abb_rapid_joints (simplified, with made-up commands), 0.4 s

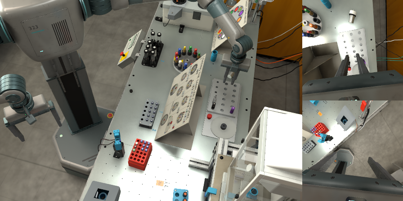R joints 109 41 -96 122 -74 88 -101, 494 -170 1305, 0 0 -100, 0 -100 0, 128. L joints 96 79 -120 73 -81 68 -52, 486 732 1069, -1 -1 -100, 69 72 -1, 29. Torso joints 941. Base. Camera 1128 -26 2254, -50 24 -83, 44 90 0
T_ROB_R: MoveAbsJ [109.3,41.2,-96.1,121.6,-74.3,88.2,-100.6], v10, fine, tool0;
T_ROB_R: g_MoveTo 128.0;
T_ROB_L: MoveAbsJ [96.5,79.4,-119.8,73.0,-81.0,68.3,-52.2], v10, fine, tool0;
T_ROB_L: g_MoveTo 29.4;
Set_torso [941.0];
Set_base [0.0,0.0,0.0];

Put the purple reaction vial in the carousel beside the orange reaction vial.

T_ROB_R: MoveAbsJ [109.3,41.2,-96.1,121.7,-74.3,88.2,-100.5], v10, fine, tool0;
T_ROB_L: MoveAbsJ [85.5,61.9,-120.0,50.4,-68.4,63.2,-58.6], v300, fine, tool0;
